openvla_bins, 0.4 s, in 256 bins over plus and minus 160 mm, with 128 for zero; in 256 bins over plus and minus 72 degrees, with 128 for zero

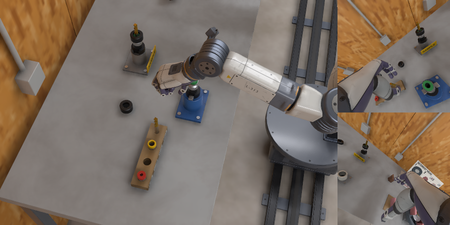R 234 -497 1337, 2 52 85, -97 -21 15, 96, tips 15 -12 123, 21 106 124, 4 106 125, -13 107 122, -28 104 102. L 12 -65 1221, 3 51 86, 97 21 -15, 32, tips 15 -24 124, 24 -72 125, 6 -71 125, -10 -40 66, -21 -39 59. Camera 1184, -2 -52 -85

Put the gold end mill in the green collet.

128 128 128 128 128 128 255 128 128 128 128 128 128 128 128 128 128 128 128 128 128 128 97 167 133 128 128 128 63 128 124 127 128 129 127 128 130 126 128 127 128 128 128 128
